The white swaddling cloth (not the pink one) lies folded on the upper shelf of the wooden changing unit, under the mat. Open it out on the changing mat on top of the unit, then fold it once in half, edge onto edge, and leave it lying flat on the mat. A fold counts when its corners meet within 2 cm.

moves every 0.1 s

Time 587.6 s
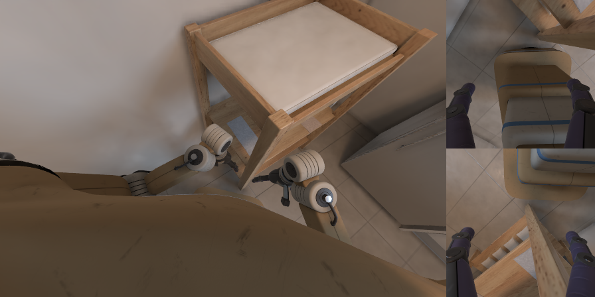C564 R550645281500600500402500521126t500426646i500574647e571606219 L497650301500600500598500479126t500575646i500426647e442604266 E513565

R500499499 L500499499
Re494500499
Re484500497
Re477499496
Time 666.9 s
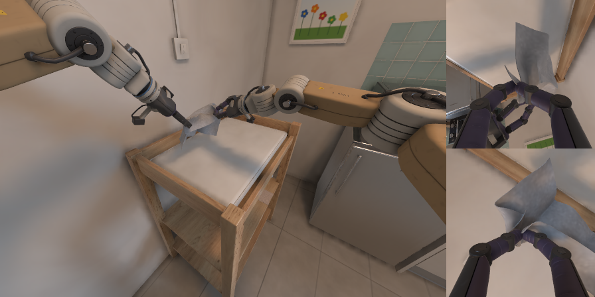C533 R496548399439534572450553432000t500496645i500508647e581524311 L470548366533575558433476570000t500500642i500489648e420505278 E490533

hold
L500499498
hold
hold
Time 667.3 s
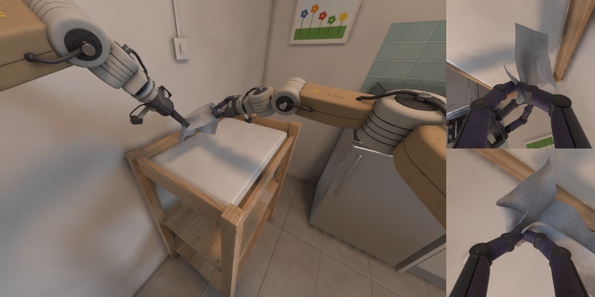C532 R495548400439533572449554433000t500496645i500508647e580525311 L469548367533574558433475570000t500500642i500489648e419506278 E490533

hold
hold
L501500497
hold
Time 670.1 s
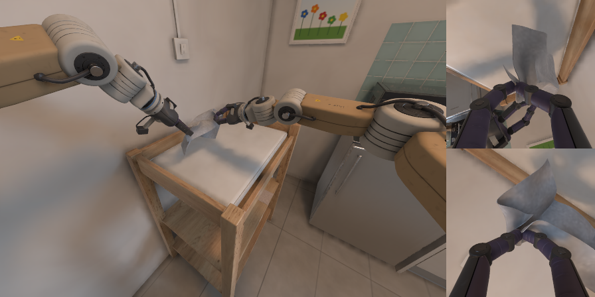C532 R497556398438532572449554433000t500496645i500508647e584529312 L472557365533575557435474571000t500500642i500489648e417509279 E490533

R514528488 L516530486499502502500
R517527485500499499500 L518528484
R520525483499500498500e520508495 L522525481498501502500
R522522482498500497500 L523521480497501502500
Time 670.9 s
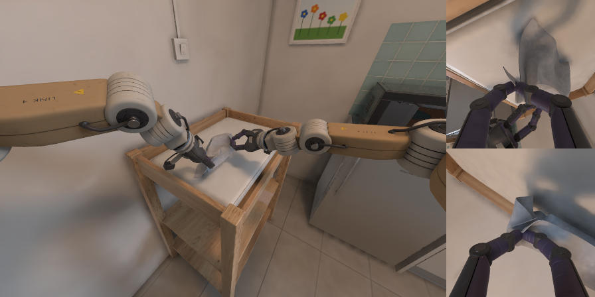C532 R514577385442540571452554430000t500496645i500508647e603536306 L490578350531580552437476574000t500500642i500489648e423516284 E490533

R523516476494503494500 L525516476495497499500
R522515476493503493500 L523515476494496499500
R519511479493503494500 L520511478494496499500
R515508483494503495500 L515508482495496499500
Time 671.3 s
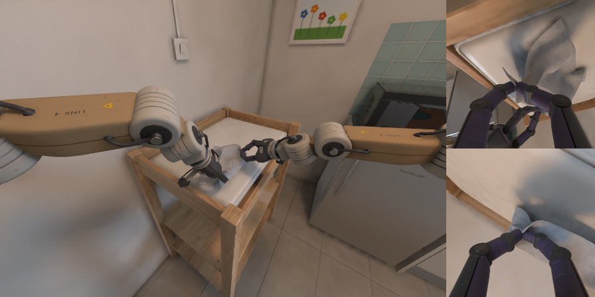C532 R524584375449551569453551428000t500496645i500508647e609535303 L501585341530583547433483573000t500500642i500489648e431519286 E490533

R508504491496502497500 L508504490
hold
hold
hold
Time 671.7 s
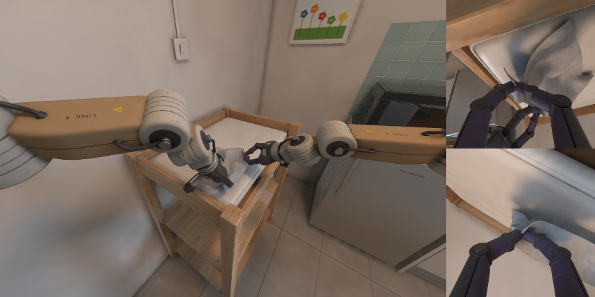C532 R526586373451555568453549427000t500496645i500508647e610534302 L503586339529584546432485572000t500500642i500489648e433519286 E490533

R499498498
hold
hold
L498498499
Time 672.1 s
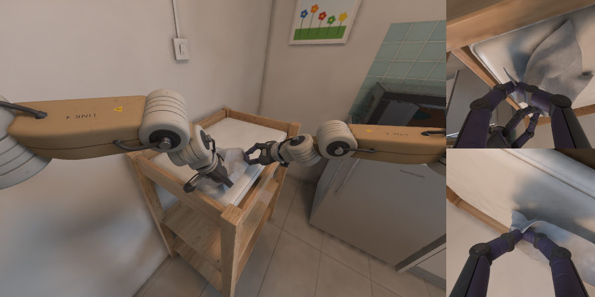C532 R526586373451555568453549427000t500496645i500508647e610534302 L503586339529584546432485572000t500500642i500489648e433519286 E490533

hold
hold
hold
hold
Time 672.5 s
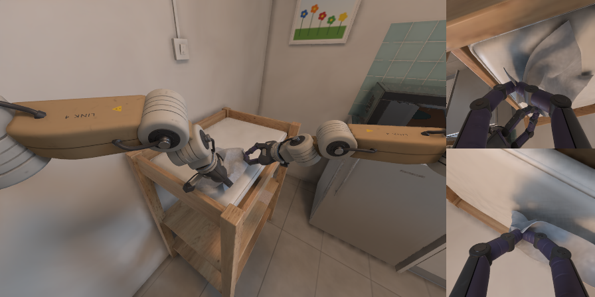C532 R526586373451555568453549427000t500496645i500508647e610534302 L503586339529584546432485572000t500500642i500489648e433519286 E490533

Rt500528481i500459469
Rt500519488i500469479
Rt500499497i500492494
Rt500485500i500510499
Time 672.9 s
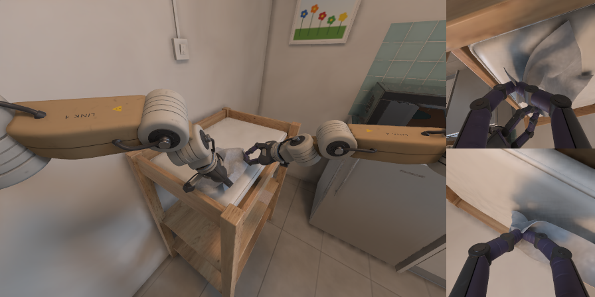C532 R526586373451555568453549427000t500494645i500509647e610534302 L503586339529584546432485572000t500500642i500489648e433519286 E490533

Rt500483501i500513500
Rt500485502i500514501
Rt500495501i500507501
Ri500502500
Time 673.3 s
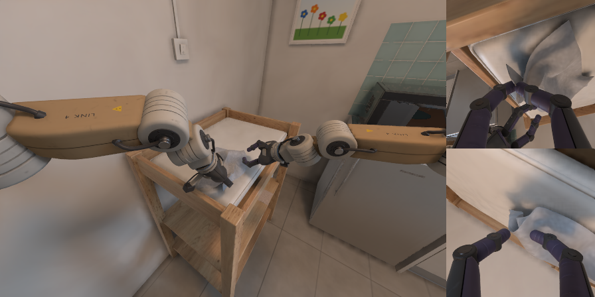C532 R526586373451555568453550427028t500477646i500521646e610534302 L503586339529584546432485572000t500500642i500489648e433519286 E490533

R500496498t500496500i500505500
R503486496498501500500t500496500e500489498
R506475495495502500500e500480496
R506473501490504501500i500501500 L499498498
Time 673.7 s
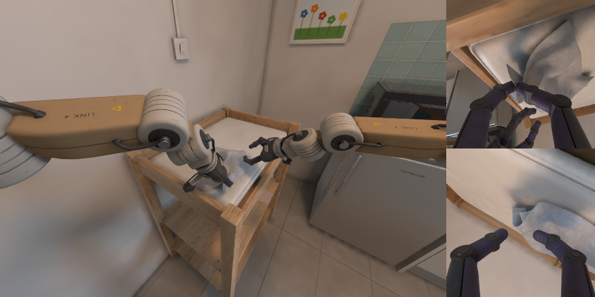C532 R527582372452556567453548426035t500474646i500525646e611529301 L503586339529584545432485572000t500500642i500489648e433519286 E490533

R505476509485506502500
R502480514483507502500
R500481515484507502500
R496484518484508502500
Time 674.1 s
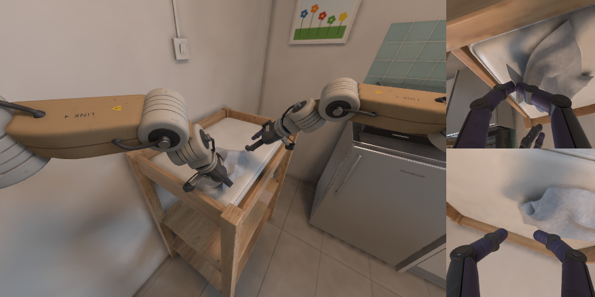C532 R530574377455568558445530422036t500474646i500526646e603521303 L503586339529584546432485572000t500500642i500489648e433519286 E490533

R491487520484508502500
R487489522484509502500
R486491522485509502500
R487493519488508501500
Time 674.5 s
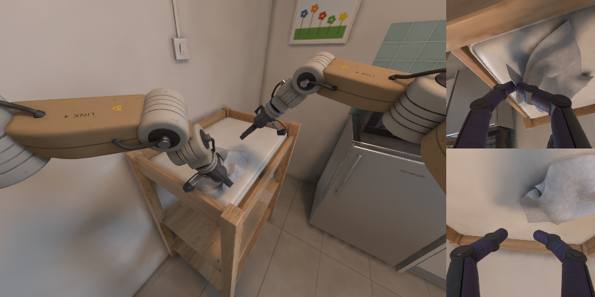C532 R526569386458579545435509424036t500474646i500526646e582516308 L503586339529584546432485572000t500500642i500489648e433519286 E490533

R490493515491506501500
R494493507
R498494501
R501498498501501500500
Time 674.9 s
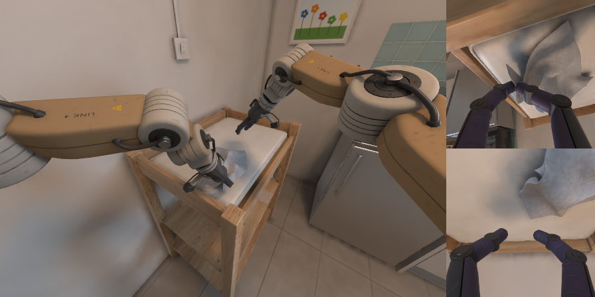C533 R522567391460583538430499428036t500474646i500526646e564517309 L503586338529584546432485572000t500500642i500489648e434519286 E490533

R501499498
hold
hold
hold
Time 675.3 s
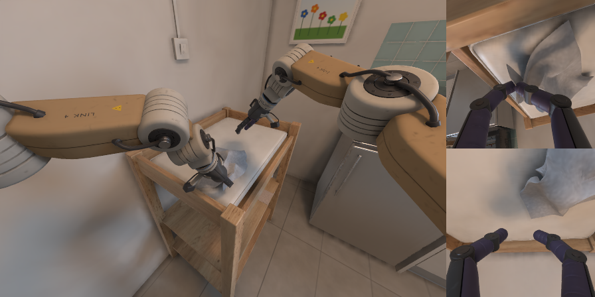C532 R522567392460583539430500429036t500474646i500526646e564517309 L503586338529584546432485572000t500500642i500489648e433519286 E490533

hold
R501500496
R501500495
R501500495
hold
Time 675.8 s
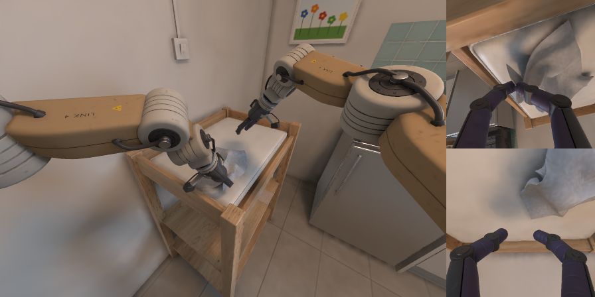C532 R523567391460583539430500429036t500474646i500526646e565516309 L503586338529584546432485572000t500500642i500489648e433519286 E490533

hold
hold
R491508498501499501500t500510500i500491500
R483518499502497502500t500512500i500489500
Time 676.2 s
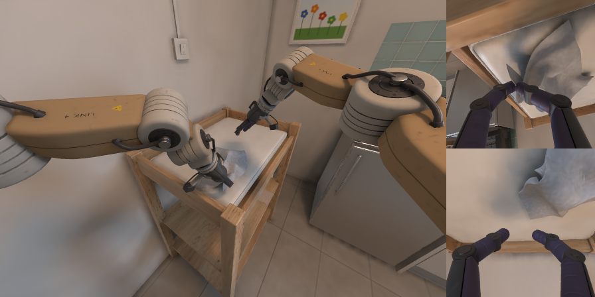C532 R521570391459582539431500428026t500479646i500522647e565517310 L503586339529584546432485572000t500500642i500489648e433519286 E490533

R477527500502495502500t500511500i500488500
R475529500503494503500t500504498i500494498
R479527500503495503500t500513494i500481492
R486524499502497502500t500503499i500496499
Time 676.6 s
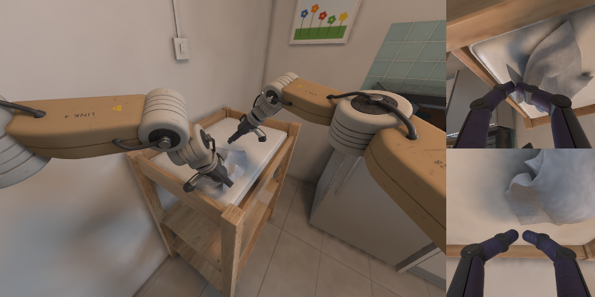C533 R512581392454580538436500423004t500489644i500510644e564525312 L503586338529584546432485572000t500500642i500489648e433519286 E490533

R491521498501498501500t500509497i500488495
R494518498t500494503i500507504
R497517498t500501500i500496499
R499518497t500496502i500506503
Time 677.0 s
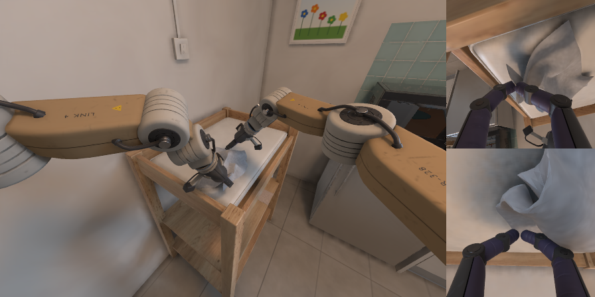C532 R509591393452579538437500422000t500490644i500507644e563531313 L503586338529584546432485572000t500500642i500489648e433519286 E490533

R500515498
R500513499
R502507502501504501500i500502501
R504502507501509501500
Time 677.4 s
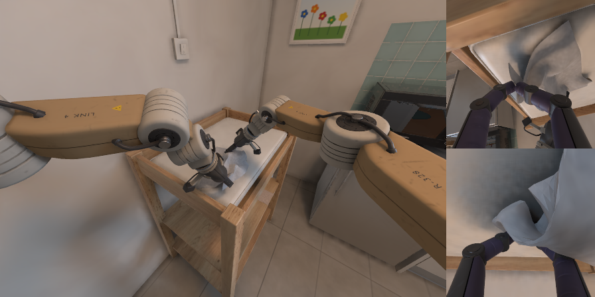C532 R510595395453578540434500425006t500489645i500512646e564535314 L503586339529584546432485572000t500500642i500489648e433519286 E490533

R506501510501512501500
R506501511501512500500t500498501
R506501511501512500500
R506501511502512500500t500497502
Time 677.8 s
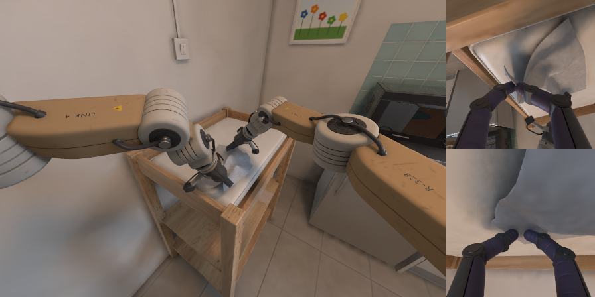C532 R512595401460577549423500437007t500489645i500512646e560536313 L503586339529584546432485572000t500500642i500489648e433519286 E490533

R506502511502512501500
R507502510501512501500
R507502510501512500500t500496502i500500501
R506502509501511500500t500495502
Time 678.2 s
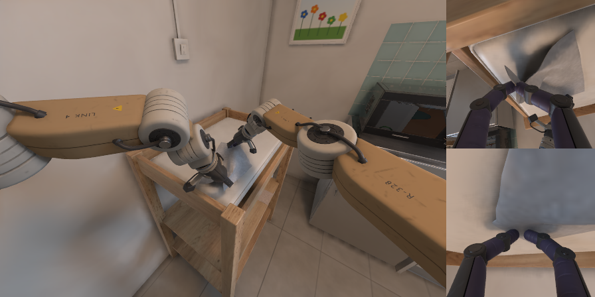C532 R515595407467576556413499450006t500490646i500512647e552539312 L503586339529584546432485572000t500500642i500489648e433519286 E490533

R504501504501507500500t500494502
hold
hold
hold
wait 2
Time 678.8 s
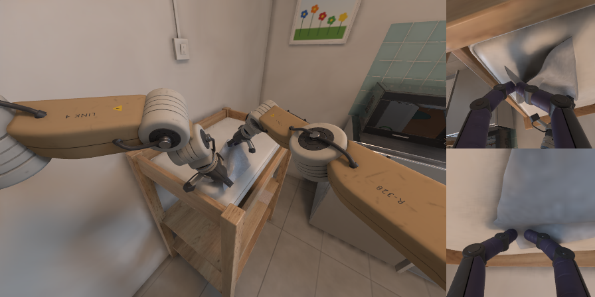C532 R515595408469575558411500454008t500488646i500512647e549541311 L503586339529584546432485572000t500500642i500489648e433519286 E490533

Ri500499500
Rt500496501
Rt500497501
R500493495499499499500t500499501i500498500
R499479493497496498500
R495470484496491497500t500502500
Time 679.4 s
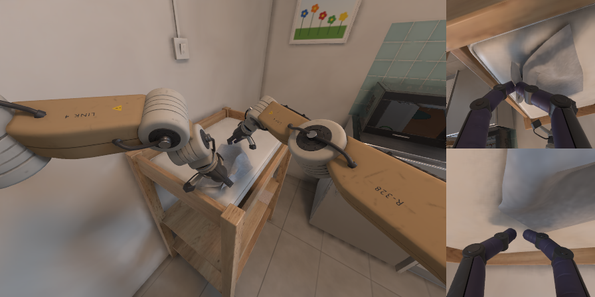C533 R514590407469578555413500450008t500486647i500511647e548539310 L503586338529584545432485572000t500500642i500489648e433519286 E490533

R490470470495487496500t500502499
R486477461495484496500
R484486456495483496500i500501500
R483490454495482496500
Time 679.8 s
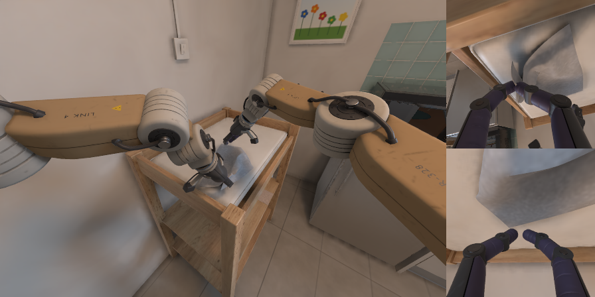C532 R508583394463582543425501434006t500488646i500510647e556526311 L503586338529584546432485572000t500500642i500489648e433519286 E490533

R483492455496482496500
R482495455496482496500e509487498
R482500457495482495500e501490497
R483508463496484496500
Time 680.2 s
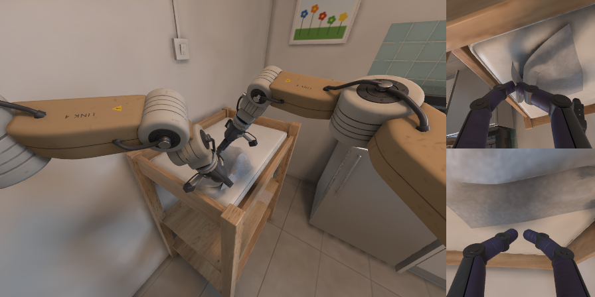C532 R500582374459587527447501415006t500488646i500511647e562520310 L503586339529584546432485572000t500500642i500489648e433519286 E490533

R485518470497487497500
R490522479497490498500
R494521487498494498500
R496519492499497499500
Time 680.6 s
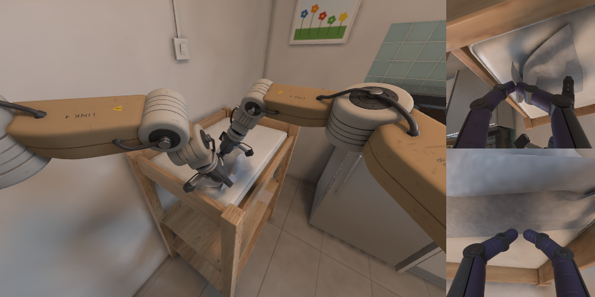C532 R496590367459589519457500410007t500488646i500511647e561523311 L503586339529584546432485572000t500500642i500489648e433519286 E490533

R497517495
R496511499 L500498498499497498500
R492504502 L500499498497491495500
R488501505 L499500498495487493500
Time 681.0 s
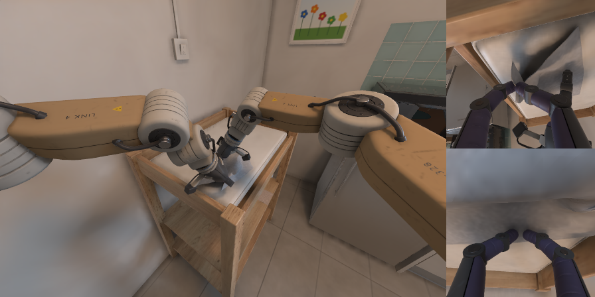C532 R493595367458589518458499409005t500489646i500511647e559526312 L503586338529584546425490566000t500500642i500489648e433520286 E490533

R486501506 L499500499495485492500
R485501506 L499499499495485491500
R487501506t500499501 L499499498495485491500e499503501
R488502505 L499500498494484491500
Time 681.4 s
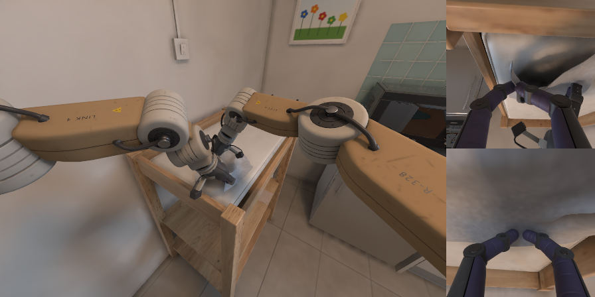C532 R488595371459589518458499409004t500490645i500510646e548528309 L503586338530584546414503550000t500500642i500489648e433521287 E490533

R490501504 L500499498495485491500
R490501504 L500499498495485492500
R490501504501501500500t500497501 L500499498495484492500
R491501503t500497502 L500499498495484491500
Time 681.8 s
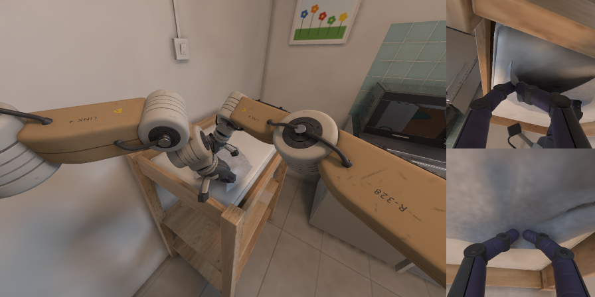C532 R484595374459589519458499409004t500490646i500510646e538532306 L503587338529584546405520525000t500500642i500489648e433523287 E490533

R492501502501501501500t500497502 L500499497494485491500
R493501502501501501500t500497502 L501499498494485492500
R494501501501502501500 L501500498494485492500
R494501501501502501500t500496501i500501500 L501499498494484492500
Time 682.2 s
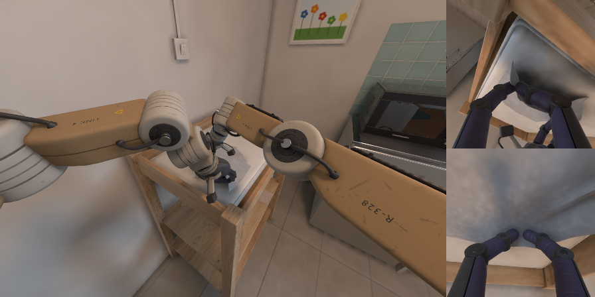C532 R481595375458589521456500410004t500490646i500511647e534536304 L503587338530584545406533501000t500500642i500490648e433526288 E490533

R495501500501502502500e499505501 L500498498495485492500
R496501500i500502501e502503502 L500499497495486493500
R498501500500502501500t500496501e503502502 L500499497495487493500e502500500
R499501498500501501500e502502502 L500499498496491495500
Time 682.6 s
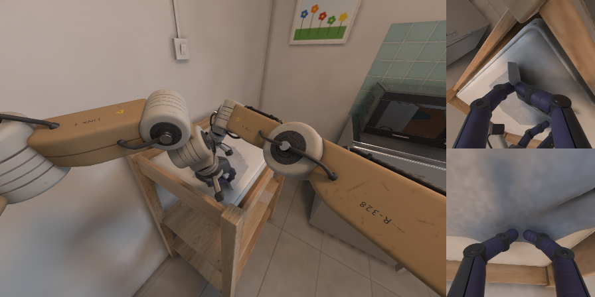C532 R479595377458588522454500411006t500489646i500511647e535536305 L503587337529585545411541479000t500500642i500489648e434527288 E490533

L500498499498496498500
hold
hold
L500499498
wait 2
Rt500498502 L501499498
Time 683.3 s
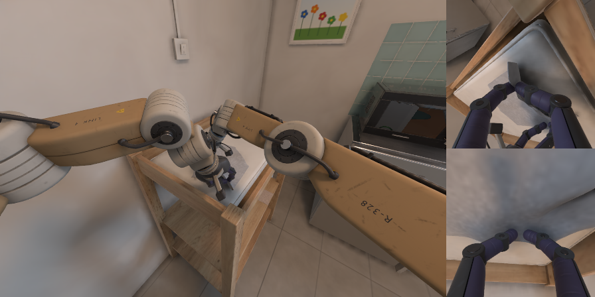C532 R479595377457588522454500411007t500488646i500511647e535536305 L503587337529585544412542477000t500500642i500489648e434526288 E490533

hold
hold
hold
R501500497t500497501i500501500
R503488498503496500500i500501500
